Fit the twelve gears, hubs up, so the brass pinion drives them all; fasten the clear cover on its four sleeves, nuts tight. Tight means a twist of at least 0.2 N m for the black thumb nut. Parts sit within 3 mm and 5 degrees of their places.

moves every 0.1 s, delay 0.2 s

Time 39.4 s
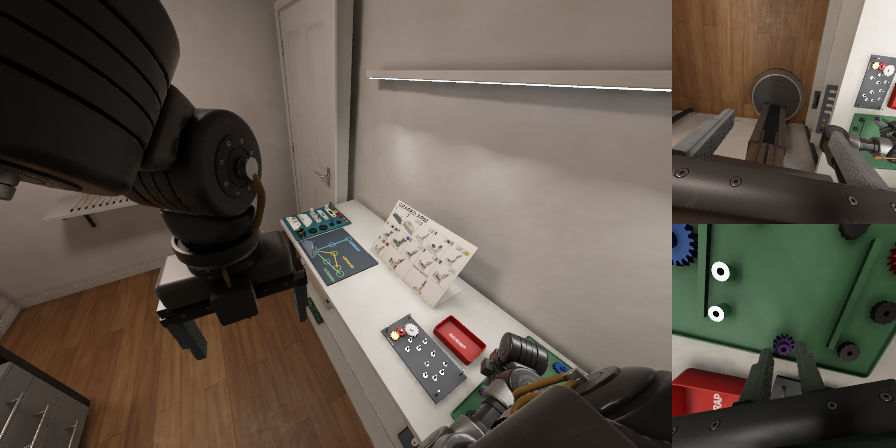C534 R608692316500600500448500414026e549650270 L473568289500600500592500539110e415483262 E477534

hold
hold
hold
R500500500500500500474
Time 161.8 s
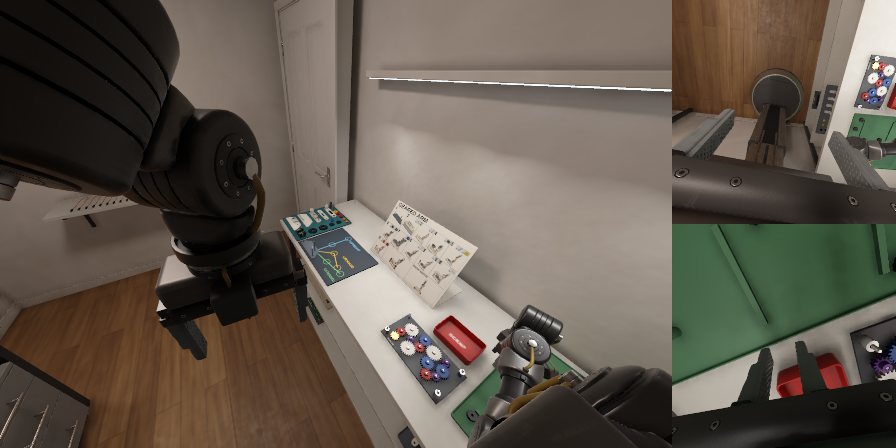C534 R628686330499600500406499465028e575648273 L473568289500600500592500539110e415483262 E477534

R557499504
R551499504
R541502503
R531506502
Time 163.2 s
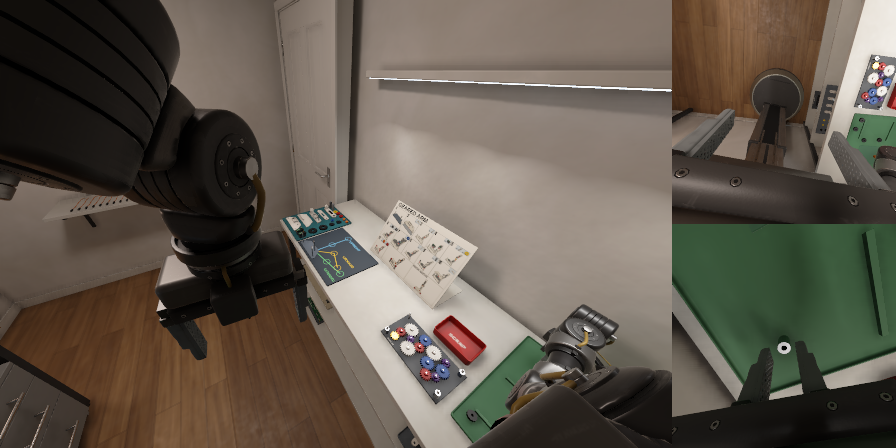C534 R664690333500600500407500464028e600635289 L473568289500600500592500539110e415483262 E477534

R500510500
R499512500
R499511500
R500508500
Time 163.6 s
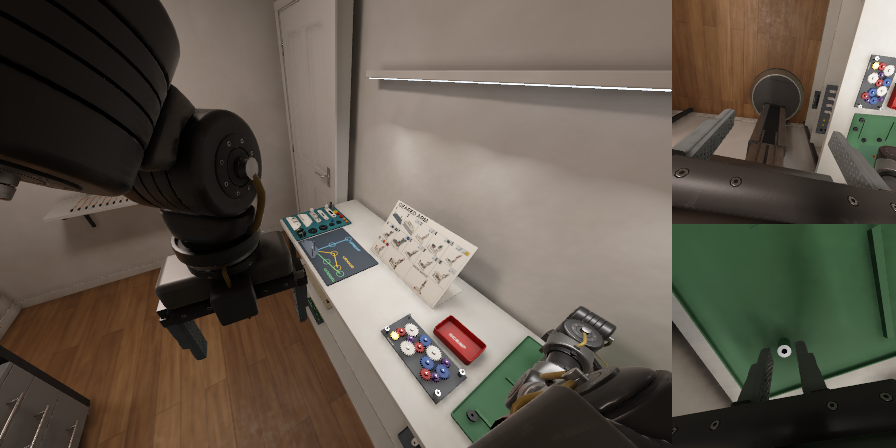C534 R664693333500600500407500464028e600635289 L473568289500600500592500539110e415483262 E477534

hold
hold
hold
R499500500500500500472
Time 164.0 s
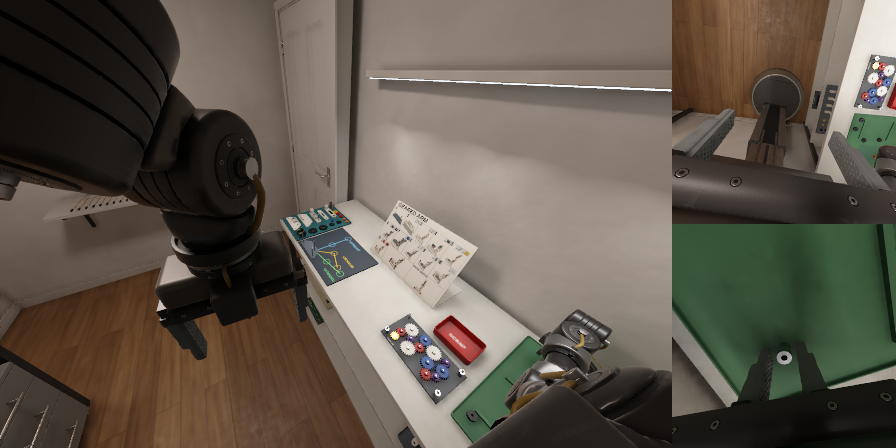C534 R664696333500600500407500465028e600635289 L473568289500600500592500539110e415483262 E477534

hold
hold
R500499500
hold
hold
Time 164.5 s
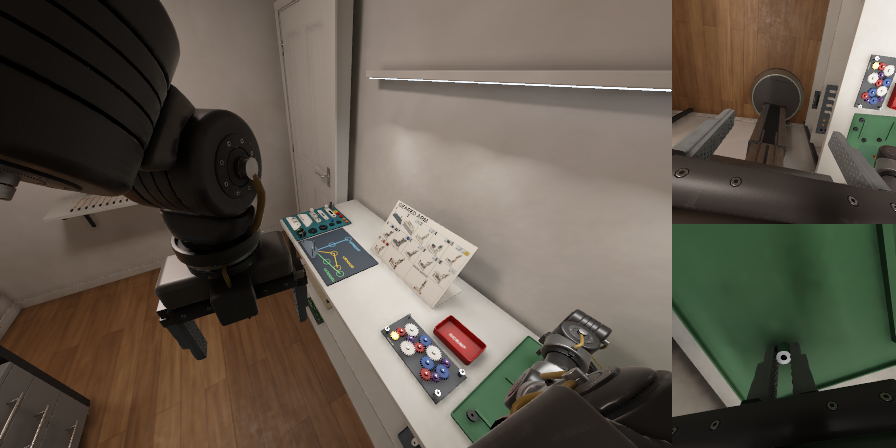C534 R664696333500600500407500465015e600635289 L473568289500600500592500539110e415483262 E477534

R500498500
R500495500
R500488500
R500481499
R498477500
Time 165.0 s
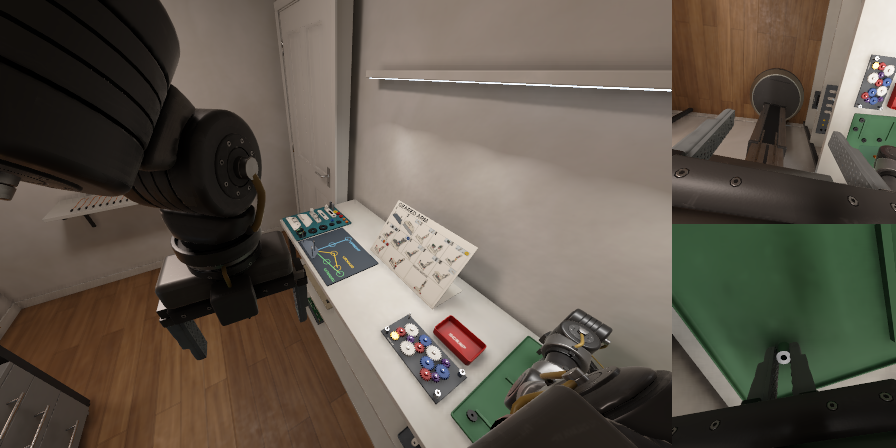C534 R664695334500600500406500465015e600635289 L473568289500600500592500539110e415483262 E477534

R496477501500499500500
R491482504500497500500
R483489508500495500500
R473495513499491500500
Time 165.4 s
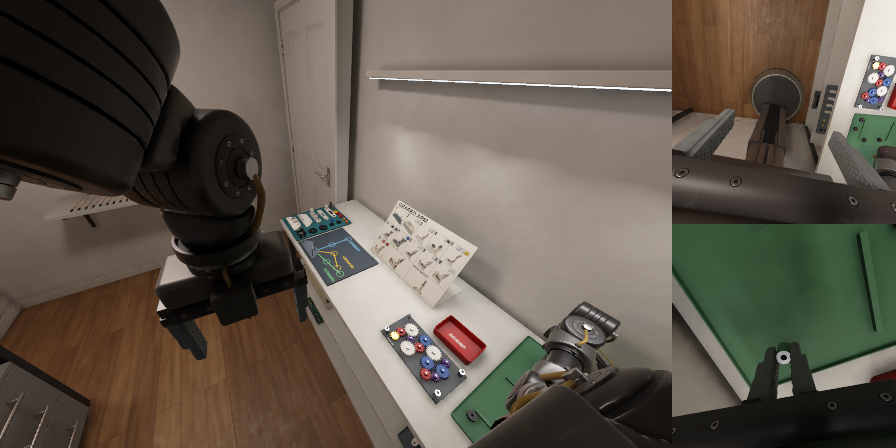C534 R663686334500600500407500464015e600635289 L473568289500600500592500539110e415483262 E477534

R463499517499488500500
R455500520500486500500
R449500523501484500500
R446500524500483501500
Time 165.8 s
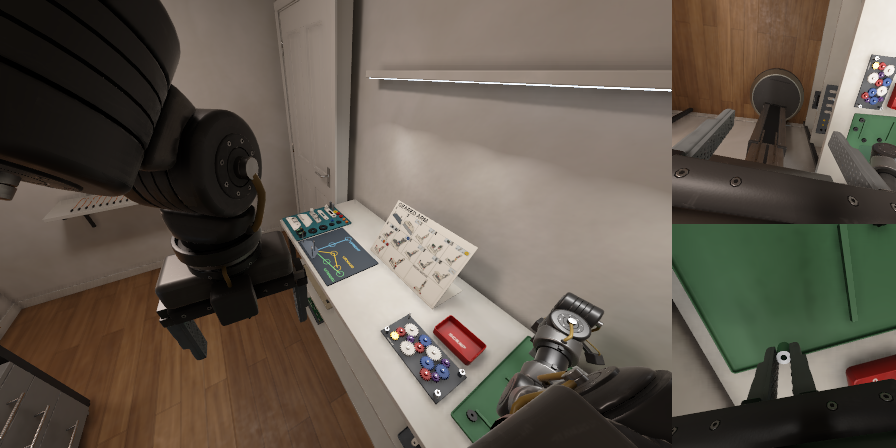C534 R653684338501600499411500454015e594638288 L473568289500600500592500539110e415483262 E477534

R445500525500482501500
R445500525500482501500e472507506
R445500524500482501500e472505506
R445500525500483501500e475504507
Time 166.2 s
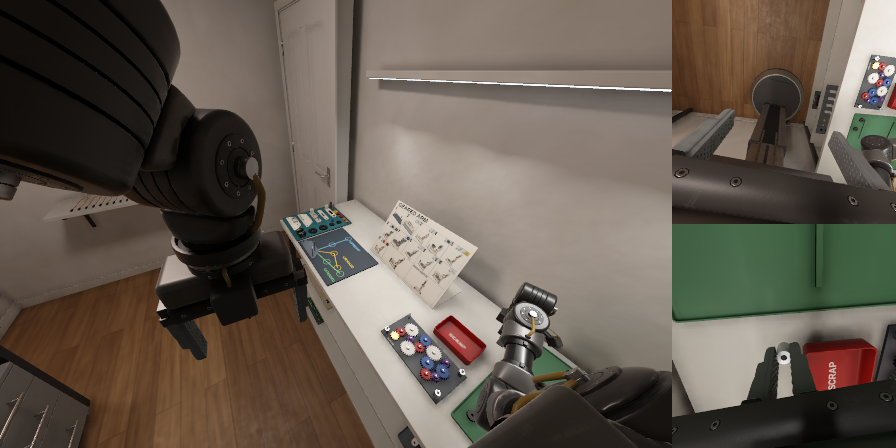C534 R632683348501600500425500434015e584642288 L473568289500600500592500539110e415483262 E477534

R446500525500483500500e478502507
R445500525500483500500
R445499525501482501500
R446500525501482501500
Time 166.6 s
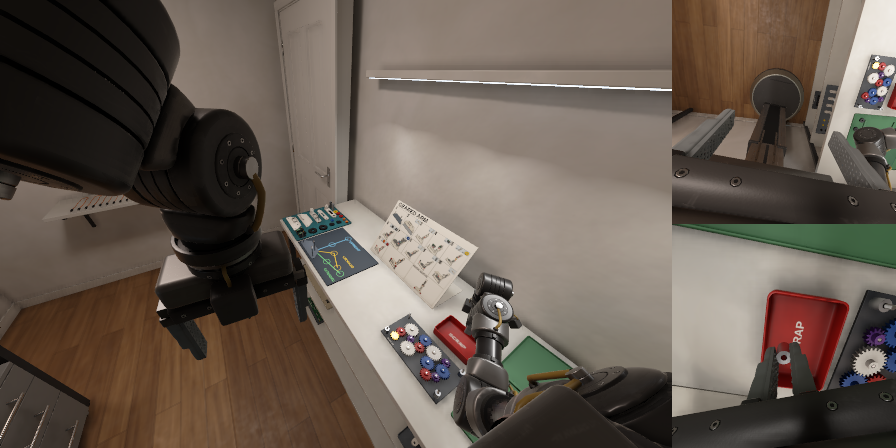C534 R610684358501600499443500418015e574644291 L473568289500600500592500539110e415483262 E477534

R446500525500482501500
R449500523500484500500
R455500520500486500500
R462500516500488500500
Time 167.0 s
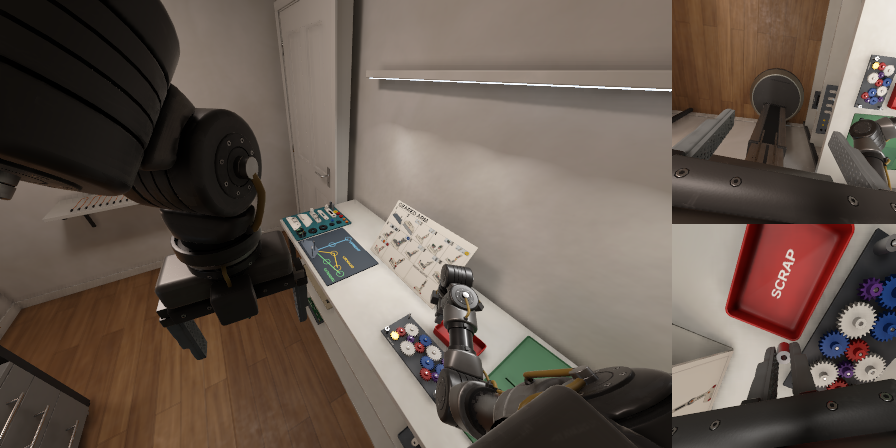C534 R587684368500600500466500406015e566643295 L473568289500600500592500539110e415483262 E477534

R472500512500491501500
R482501508500494501500
R491502504
R496502502501499500500
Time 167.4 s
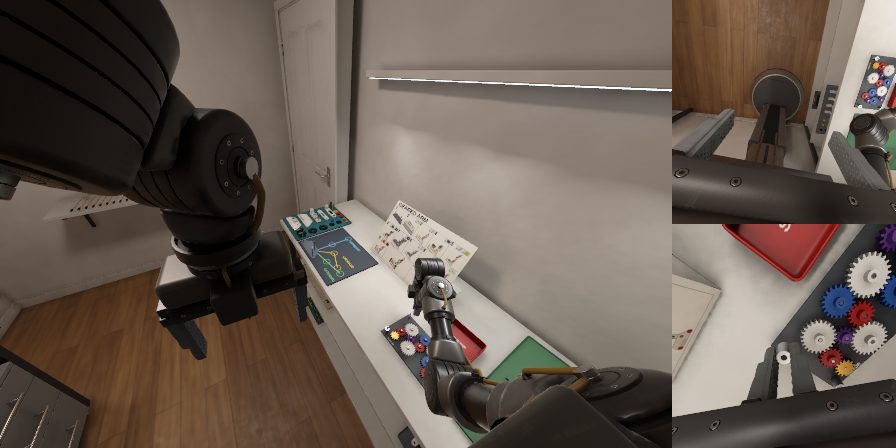C534 R571684375501600500483500402015e561641299 L473568289500600500592500539110e415483262 E477534

hold
hold
hold
R501501499
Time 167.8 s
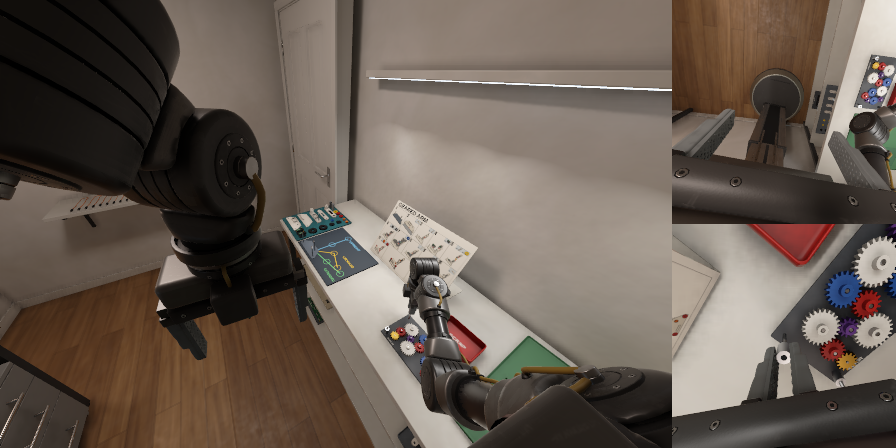C534 R569684377500600500485500401015e560641300 L473568289500600500592500539110e415483262 E477534

R501502499
R500503499
R500504499
R500507499
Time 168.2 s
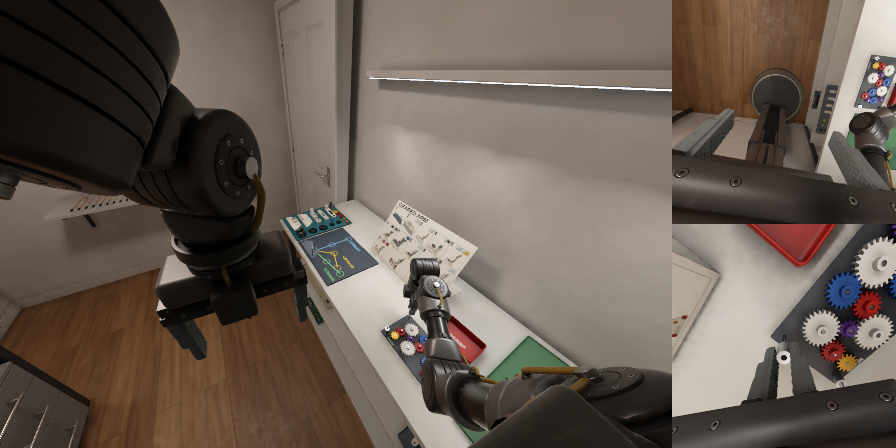C534 R569685376500600500485500401015e560641300 L473568289500600500592500539110e415483262 E477534

R500509500
R500512500
R500515500
R500514500
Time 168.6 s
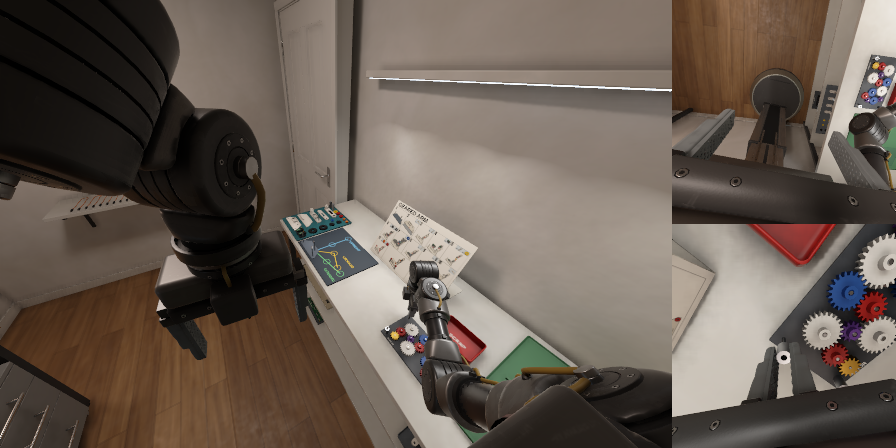C534 R569687376500600500485500401015e560642299 L473568289500600500592500539110e415483262 E477534

R500512500500500500500
R500508500
R500505500
hold
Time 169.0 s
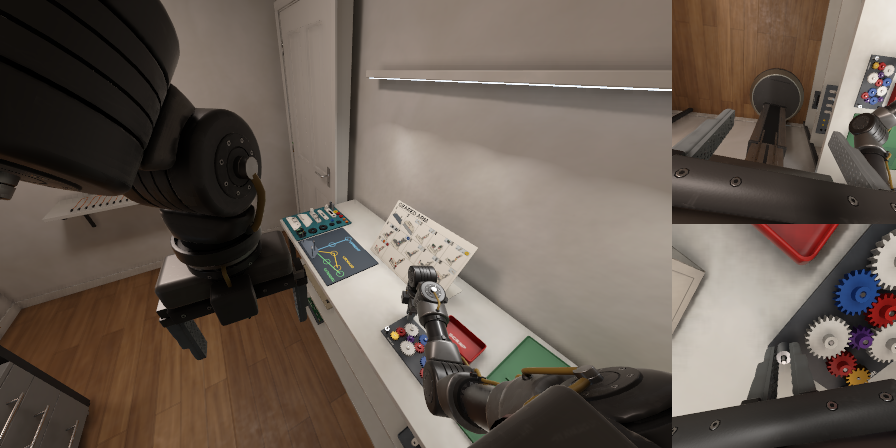C534 R569694376500600500485500401015e561642299 L473568289500600500592500539110e415483262 E477534

R500500500
hold
hold
R500500500500500500510
R500500500500500500507
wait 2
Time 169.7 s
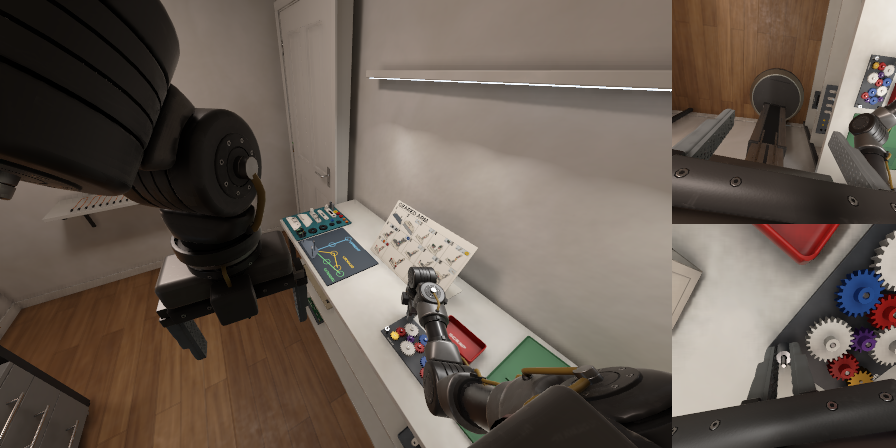C534 R569694376500600500485500401015e561642299 L473568289500600500592500539110e415483262 E477534

R500497500
R500494500
R500489500
R500483499
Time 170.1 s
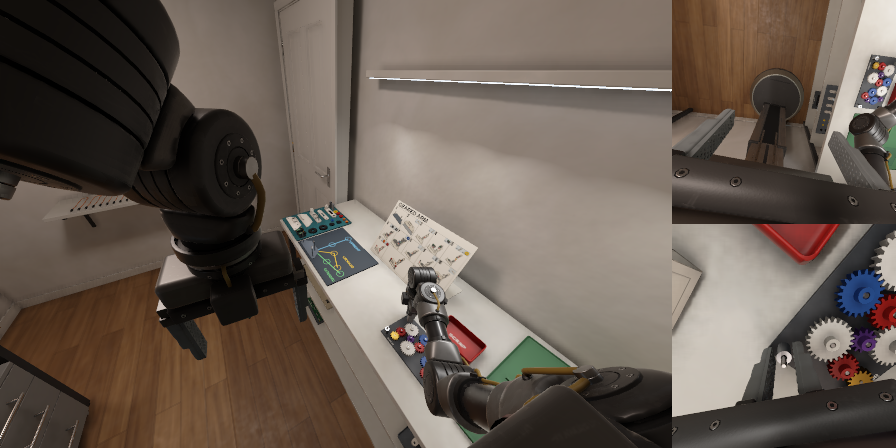C534 R569694376500600500485500401022e561642299 L473568289500600500592500539110e415483262 E477534

R500481499
R501485498500501500500
R504491495500503500506
R508496490500506500500
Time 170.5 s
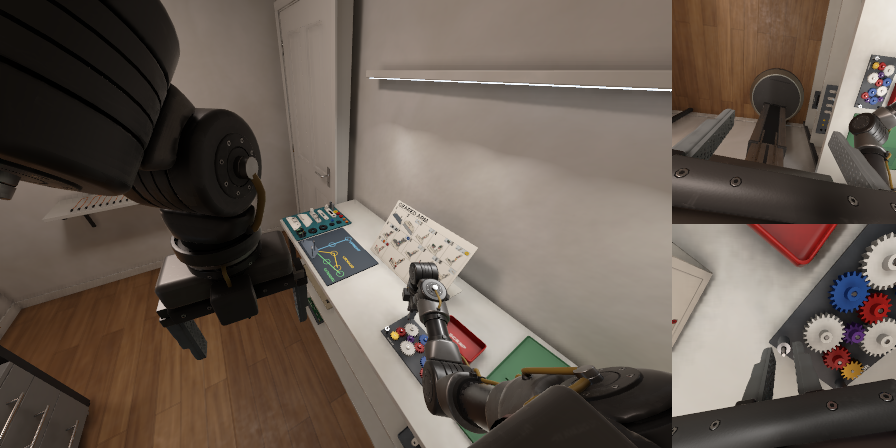C534 R569688376500600500485500401022e560642299 L473568289500600500592500539110e415483262 E477534

R513499485499510500500
R517500480499514500500
R521501476500517500500
R524501472500519500500
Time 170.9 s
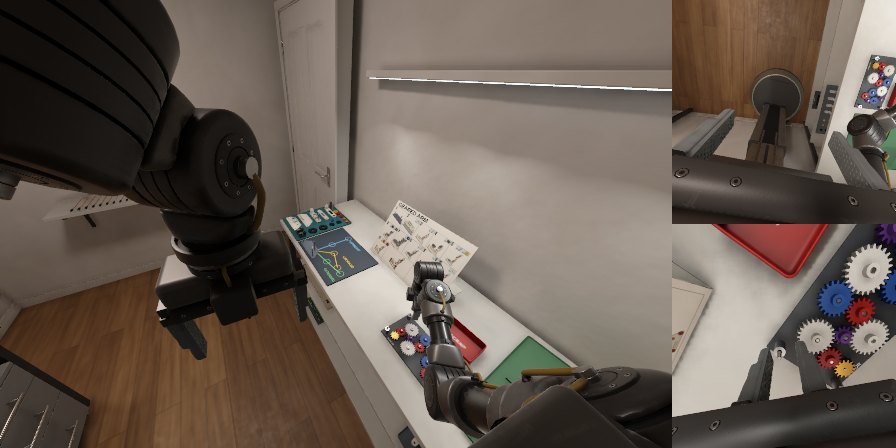C534 R572686373500600500477500403028e561643296 L473568289500600500592500539110e415483262 E477534

R525500470500520500500
R525500470500521500500e504507478
R526500470500521500500
R526500471499520500500
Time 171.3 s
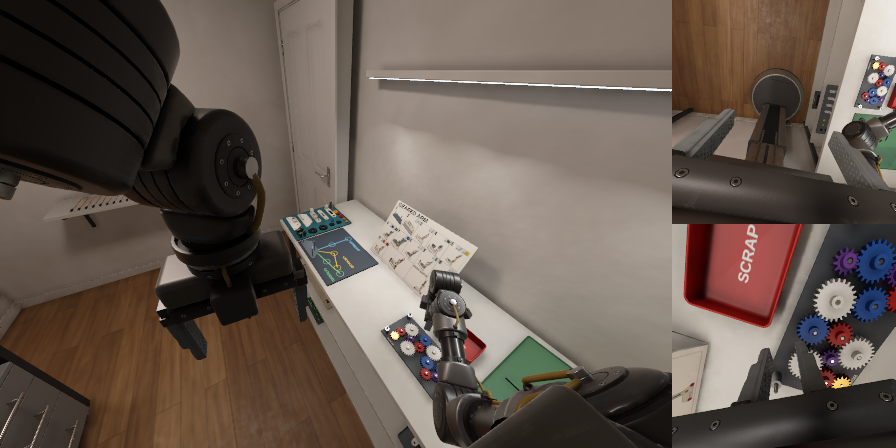C534 R580686363500600500456500410028e564646288 L473568289500600500592500539110e415483262 E477534

R526500470499521499500
R525500470500521499500
R525500470500521500500
R525500470500520500500
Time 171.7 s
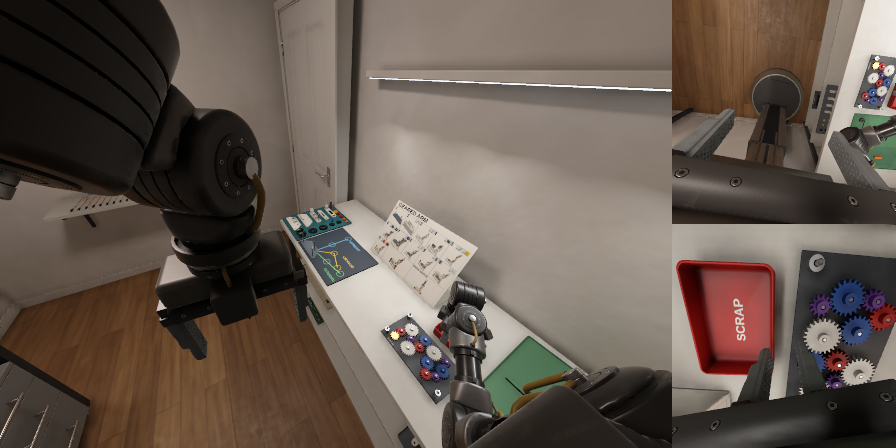C534 R591686351500600500432500427028e566649279 L473568289500600500592500539110e415483262 E477534

R526500471499520500500
R526500471499520500500
R526500471500521500500
R526500470500521499500
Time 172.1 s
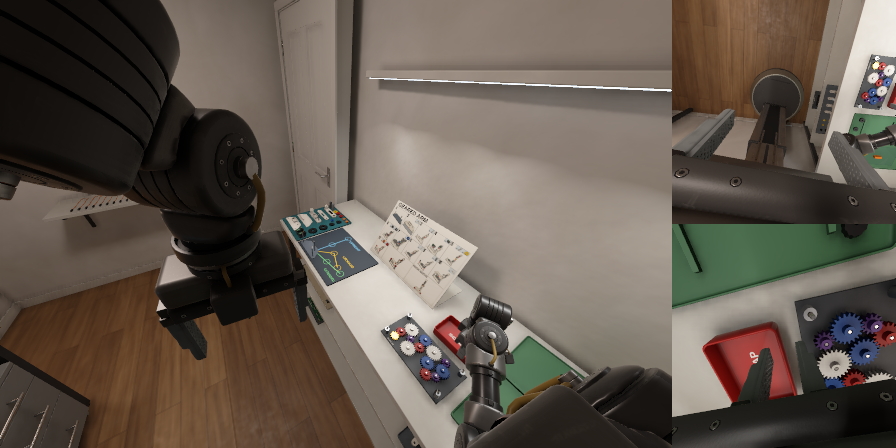C534 R602686338500600500412500453028e568650271 L473568289500600500592500539110e415483262 E477534

R526500469500521499500e503501485
R525500470499520500500
R525500470500520500500
R526500471500521500500
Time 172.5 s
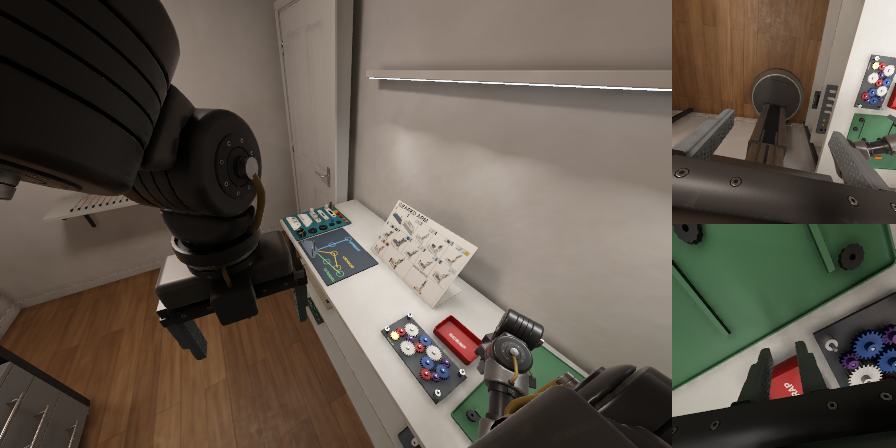C534 R613686326500600500402500481028e570650264 L473568289500600500592500539110e415483262 E477534

R526500470499521500500
R526500470499520500500
R526500470500520499500
R525500470500521499500
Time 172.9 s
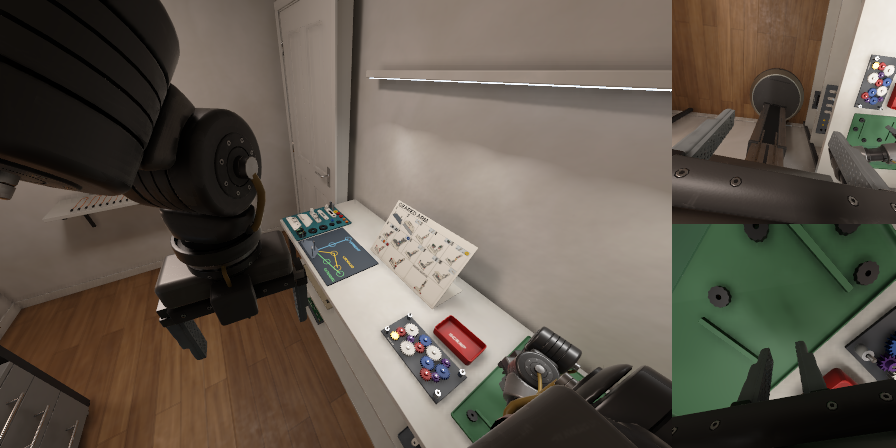C534 R622686315500600501400500506028e572650260 L473568289500600500592500539110e415483262 E477534

R525500471499521500500
R525499471499520500500
R526499470500520500500
R526500470500521500500
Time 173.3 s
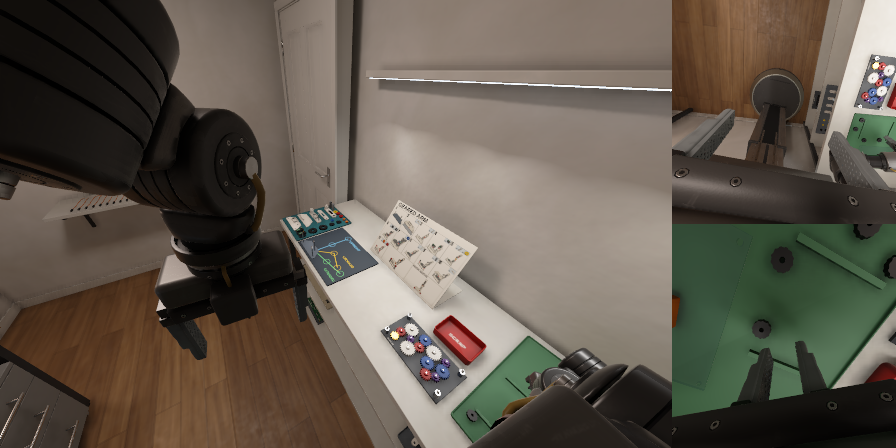C534 R634686302500600500408500539028e575650256 L473568289500600500592500539110e415483262 E477534

R526500471500521500500
R526500471499520499500
R524500472499519499500
R523499473500518500500
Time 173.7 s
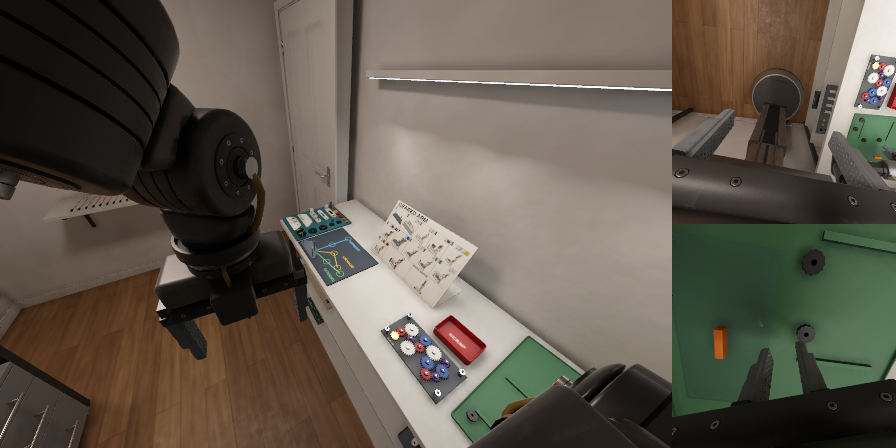C534 R644686289499600501423499564028e580649254 L473568289500600500592500539110e415483262 E477534

R519500478500515500500
R515500483500512500500
R510500488499509499500
R506499493
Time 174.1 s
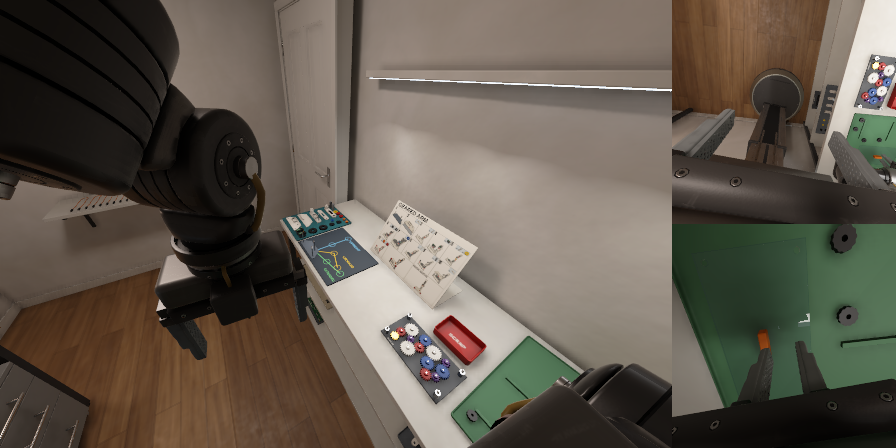C534 R654686279500600501441499581028e585647252 L473568289500600500592500539110e415483262 E477534

R502499496500502500500
hold
R500500500500500500500
hold
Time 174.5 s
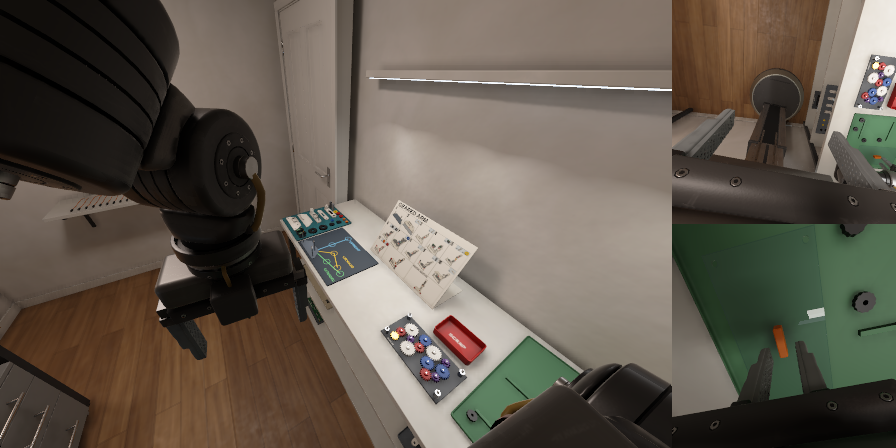C534 R657686275500600500448500585028e587646252 L473568289500600500592500539110e415483262 E477534

hold
R501502500
R501506499
R502511499
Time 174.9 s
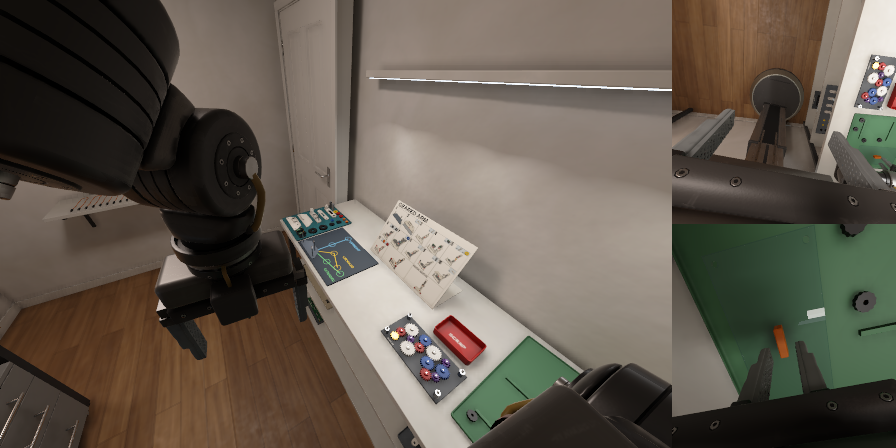C534 R657686275500600500448500586028e587646252 L473568289500600500592500539110e415483262 E477534

R502516499500500499500
R502518500
R501518500
R501513500
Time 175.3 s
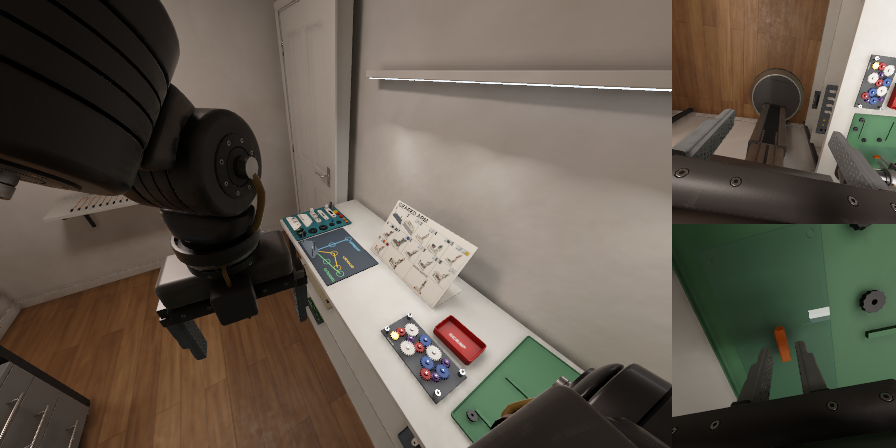C534 R658690275500600500448500586028e586647254 L473568289500600500592500539110e415483262 E477534

R500508500
R500504499
hold
hold
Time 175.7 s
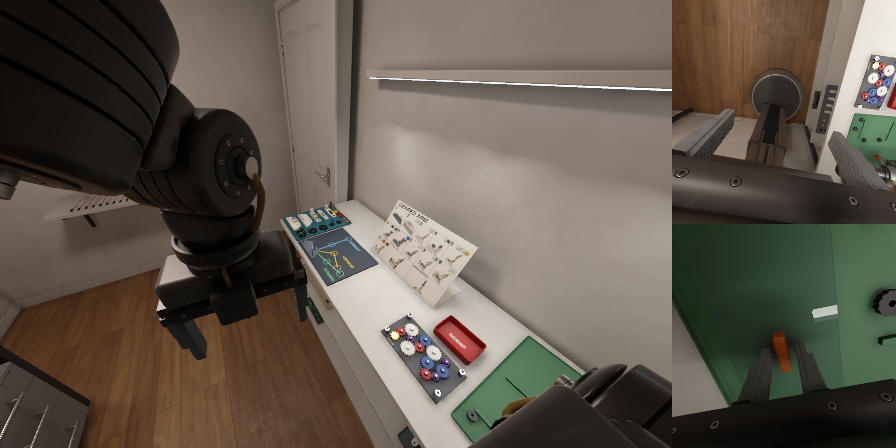C534 R658696275501600500448500586028e585647257 L473568289500600500592500539110e415483262 E477534

R500500500500500500472
hold
hold
hold
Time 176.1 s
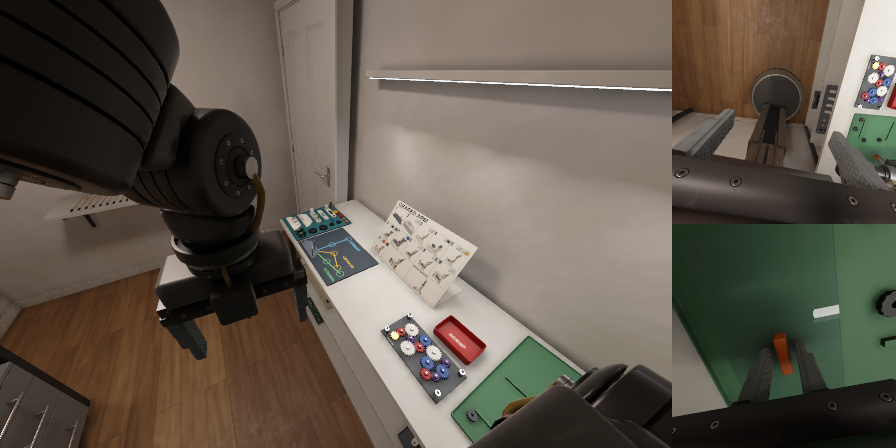C534 R658696275501600500448500586025e585647257 L473568289500600500592500539110e415483262 E477534

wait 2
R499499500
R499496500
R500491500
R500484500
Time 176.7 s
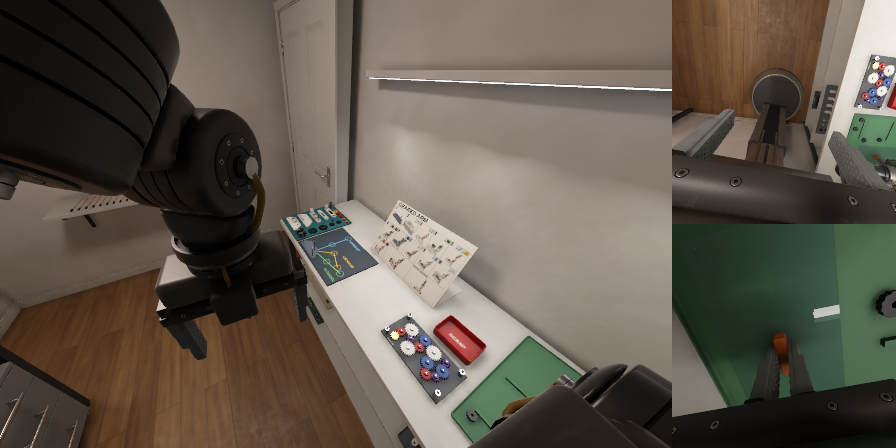C534 R658696275501600500448500586011e585647257 L473568289500600500592500539110e415483262 E477534

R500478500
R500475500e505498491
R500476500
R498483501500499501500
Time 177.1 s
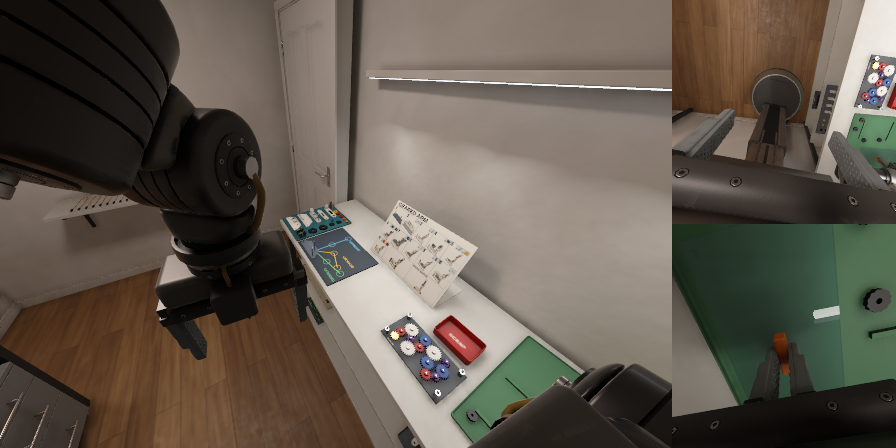C534 R658691275501600500448500586012e586647254 L473568289500600500592500539110e415483262 E477534

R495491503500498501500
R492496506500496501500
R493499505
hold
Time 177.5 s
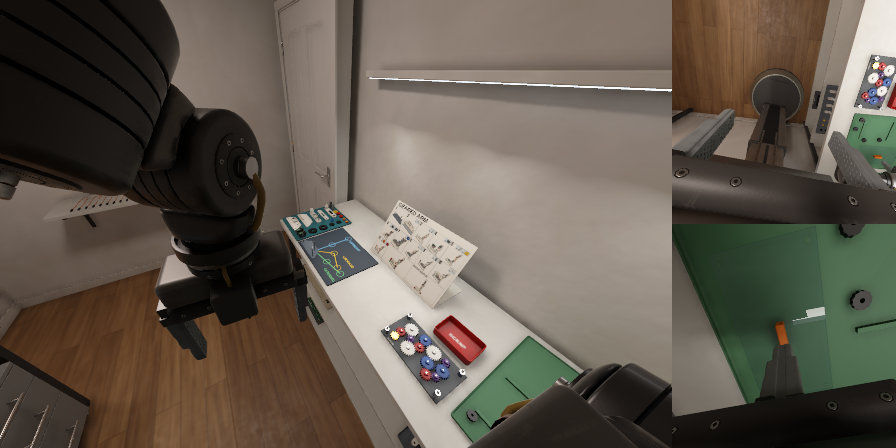C534 R657683276500600500447500585000e588646252 L473568289500600500592500539110e415483262 E477534

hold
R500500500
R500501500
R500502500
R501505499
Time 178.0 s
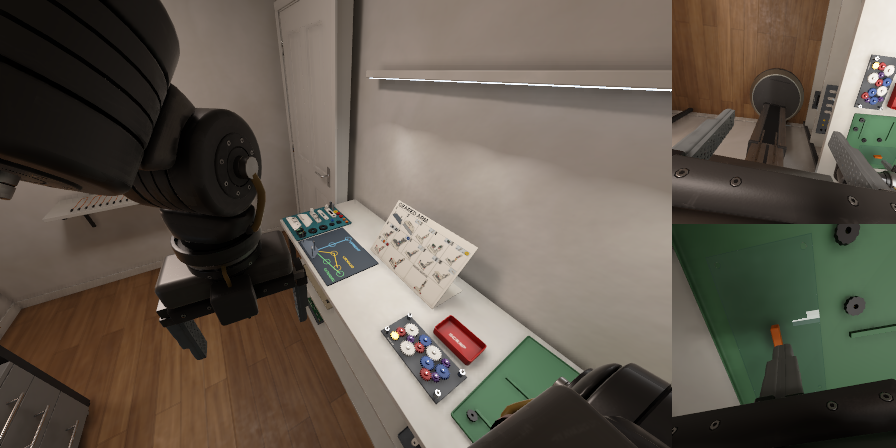C534 R656683277500600500445500584000e587646251 L473568289500600500592500539110e415483262 E477534

R503507498500501500500
R505507498500502500500
R506504497500502500500
R505501498500502500528
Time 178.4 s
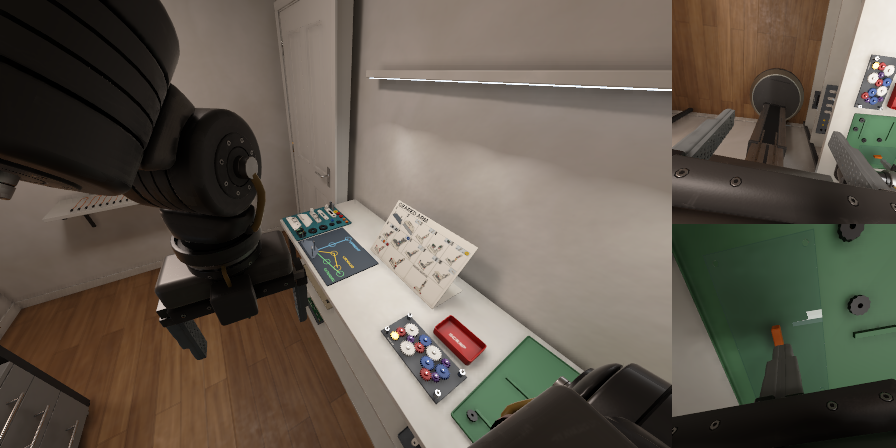C534 R656685276500600500446500584000e587646252 L473568289500600500592500539110e415483262 E477534

R503500498
hold
hold
hold
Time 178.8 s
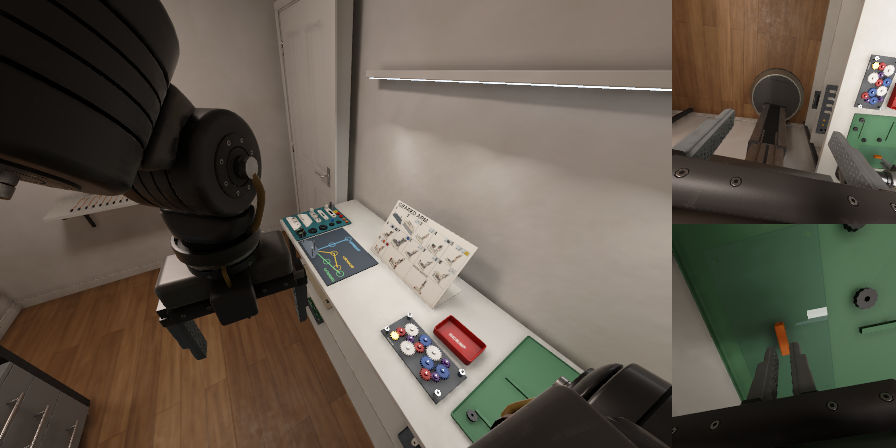C534 R658686276500600500448500585022e588646253 L473568289500600500592500539110e415483262 E477534

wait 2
R500502500
R500505500
R499511500
R499515499500501499500
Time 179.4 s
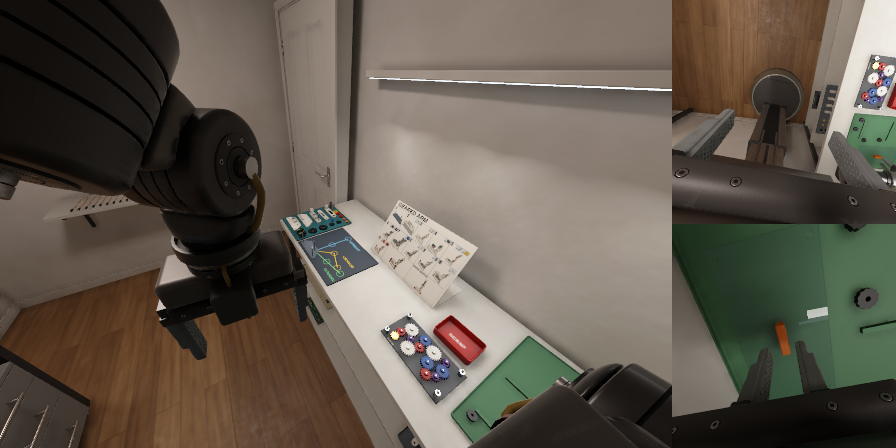C534 R658686276500600500448500585028e588646253 L473568289500600500592500539110e415483262 E477534

R499518500
R500517500
R500514500
R500508500
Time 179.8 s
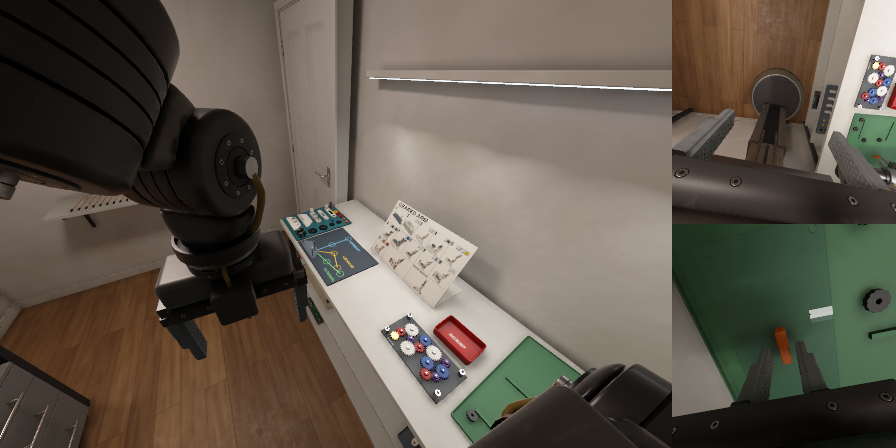C534 R658692275500600500448500586028e586647255 L473568289500600500592500539110e415483262 E477534

hold
R500501499
R500500499500500500472
hold
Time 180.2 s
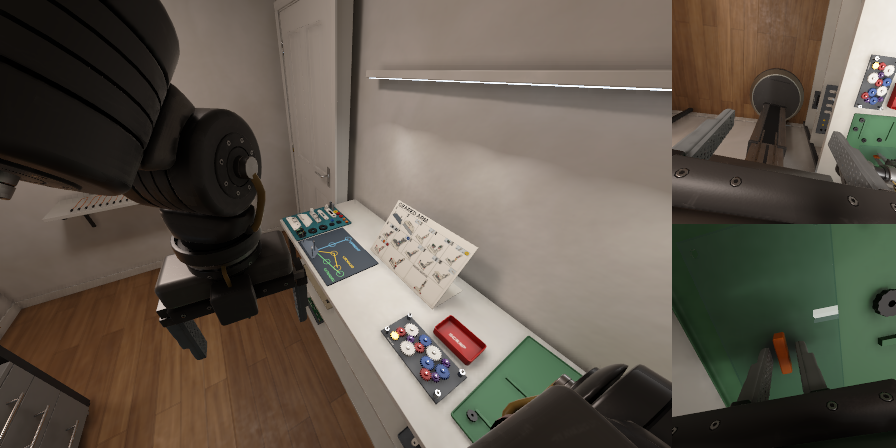C534 R658696275500600500448500586028e585647257 L473568289500600500592500539110e415483262 E477534

hold
hold
hold
hold
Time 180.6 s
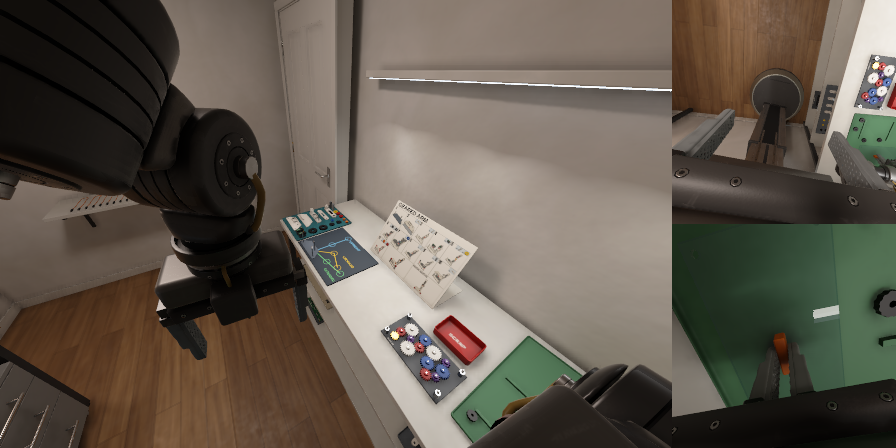C534 R658696275500600500448500586012e585647257 L473568289500600500592500539110e415483262 E477534

hold
R500496500
R500492500
R499484500
R499478500
R500475500
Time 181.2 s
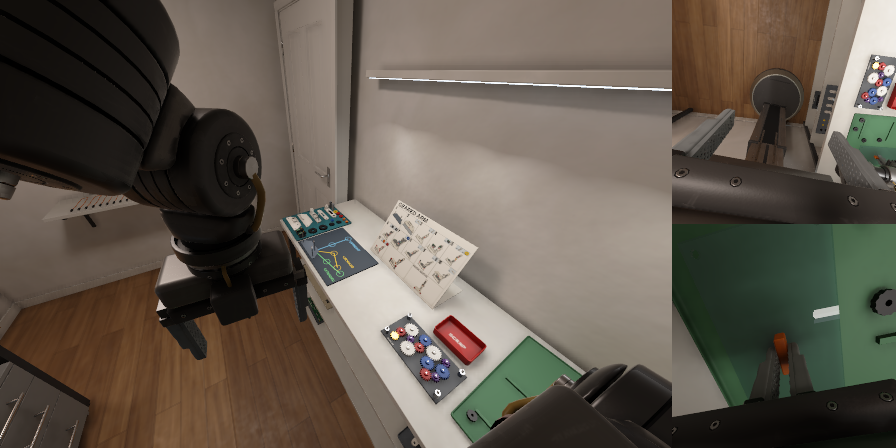C534 R658695275500600500448500586011e585647257 L473568289500600500592500539110e415483262 E477534

R500477500
R498483501500499501500
R496490503500497501500
R490495508500495500500
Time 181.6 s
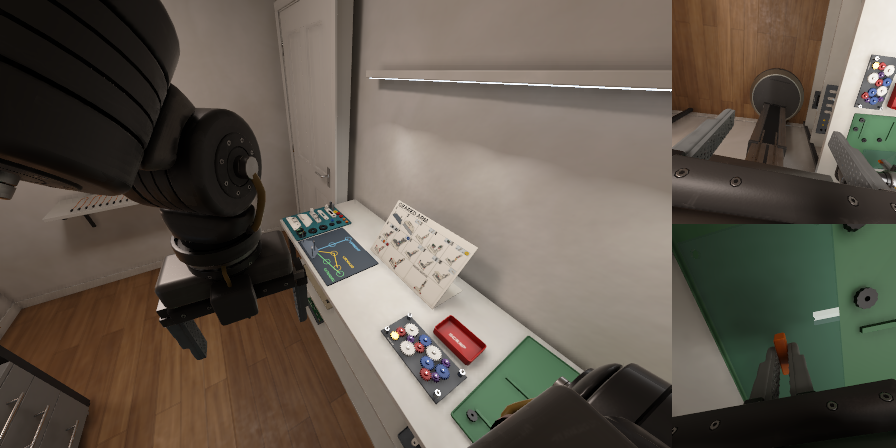C534 R658685275500600500448500586011e588646252 L473568289500600500592500539110e415483262 E477534

R484499513500492500500
R476500519500488500500
R469499524500485500500
R463499529501482500500
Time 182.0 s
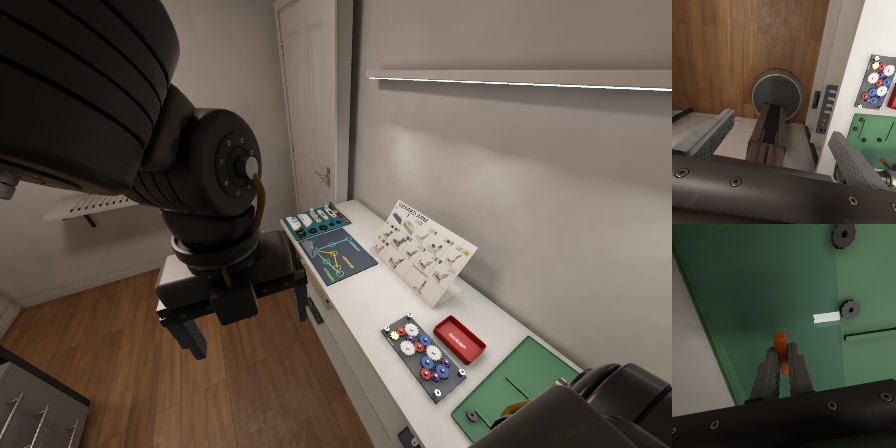C534 R653683279500600500441500581011e586646251 L473568289500600500592500539110e415483262 E477534

R460500531501480501500e477506503
R459500533500479501500e478505503
R459499533500479500500
R459499533500480500500
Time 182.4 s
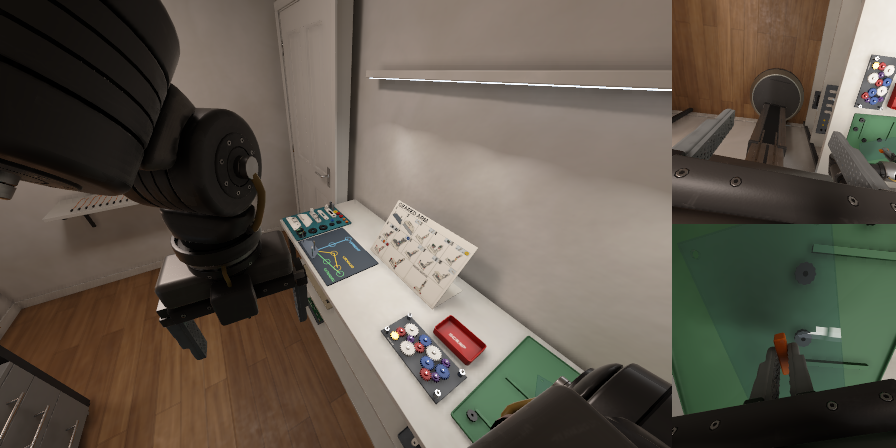C534 R638683291500600500422500563011e578649250 L473568289500600500592500539110e415483262 E477534

R459499533501480500500
R458500533501479501500
R459500532501479501500
R459499533500479500500
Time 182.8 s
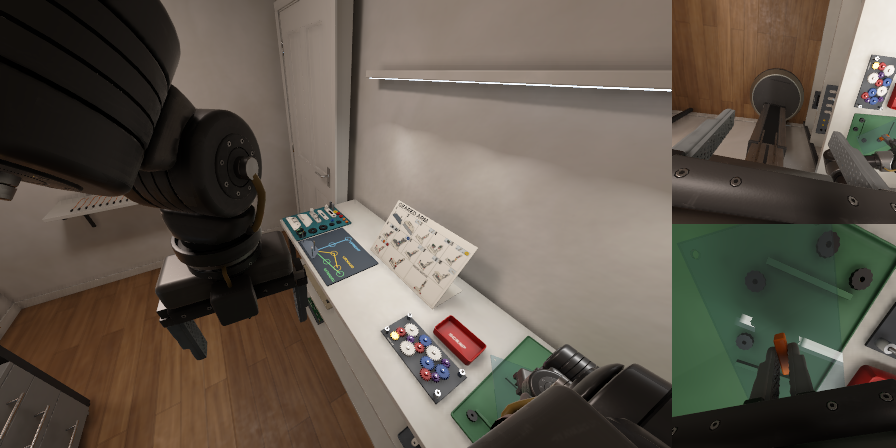C534 R621683304501600500407501538011e572650251 L473568289500600500592500539110e415483262 E477534

R459499533500480500500
R460499533500480500500
R459499533500479501500
R459499533500479501500
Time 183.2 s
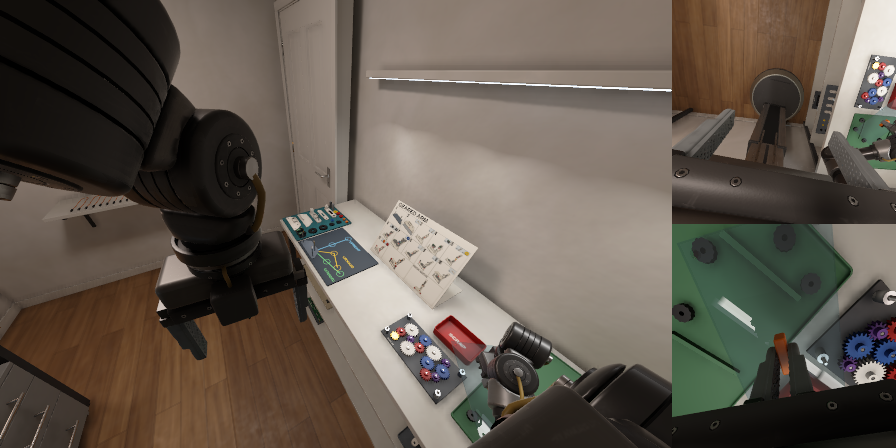C534 R605683318501600500400501509011e569651253 L473568289500600500592500539110e415483262 E477534

R460500532501480501500
R460500533501480500500
R461499532500480500500e489500523
R464498529500481500500e489500523
